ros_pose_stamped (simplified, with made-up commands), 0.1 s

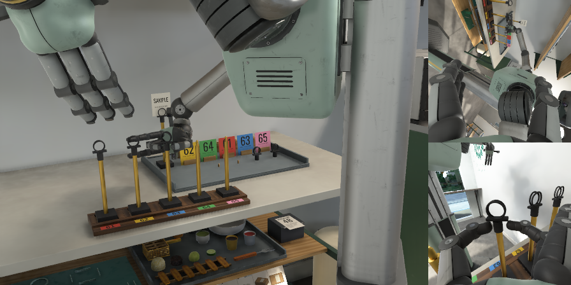R 420 -233 194, -22 97 8, 97 22 -3, 22, tips 0 -21 129, 23 101 131, 0 19 131, -23 101 131. L 206 366 495, 11 -87 -47, 24 -44 87, 126, tips 0 76 145, 23 -74 147, 0 -74 147, -23 -74 147. Base. Camera -89 827 527, 32 -91 -27, -95 -32 -3
right_pose: {position: {x: 0.4196, y: -0.2334, z: 0.1937}, orientation: {x: -0.430, y: -0.524, z: -0.451, w: 0.580}}
right_gripper: {position: 0.0225}
right_thumb: {thumb_x: 0.0000, thumb_y: -0.0215, thumb_z: 0.1287}
right_index: {index_x: 0.0230, index_y: 0.1007, index_z: 0.1310}
right_middle: {middle_x: 0.0000, middle_y: 0.0187, middle_z: 0.1309}
right_ring: {ring_x: -0.0230, ring_y: 0.1010, ring_z: 0.1307}
left_pose: {position: {x: 0.2064, y: 0.3660, z: 0.4952}, orientation: {x: 0.848, y: 0.131, z: -0.016, w: 0.513}}
left_gripper: {position: 0.1261}
left_thumb: {thumb_x: 0.0000, thumb_y: 0.0757, thumb_z: 0.1449}
left_index: {index_x: 0.0230, index_y: -0.0740, index_z: 0.1466}
left_middle: {middle_x: 0.0000, middle_y: -0.0740, middle_z: 0.1466}
left_ring: {ring_x: -0.0230, ring_y: -0.0740, ring_z: 0.1466}
base: {forward: 0.0000, left: 0.0000, turn_left: 0.000}

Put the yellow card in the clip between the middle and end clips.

right_pose: {position: {x: 0.4201, y: -0.2343, z: 0.1933}, orientation: {x: -0.430, y: -0.524, z: -0.451, w: 0.580}}
right_gripper: {position: 0.0226}
right_thumb: {thumb_x: 0.0000, thumb_y: -0.0213, thumb_z: 0.1287}
right_index: {index_x: 0.0230, index_y: 0.1030, index_z: 0.1287}
right_middle: {middle_x: 0.0000, middle_y: 0.0188, middle_z: 0.1309}
right_ring: {ring_x: -0.0230, ring_y: 0.1032, ring_z: 0.1285}
left_pose: {position: {x: 0.2064, y: 0.3662, z: 0.4951}, orientation: {x: 0.848, y: 0.131, z: -0.016, w: 0.513}}
left_index: {index_x: 0.0230, index_y: -0.0741, index_z: 0.1465}
left_middle: {middle_x: 0.0000, middle_y: -0.0741, middle_z: 0.1465}
left_ring: {ring_x: -0.0230, ring_y: -0.0741, ring_z: 0.1465}
base: {forward: 0.0000, left: -0.0001, turn_left: 0.000}
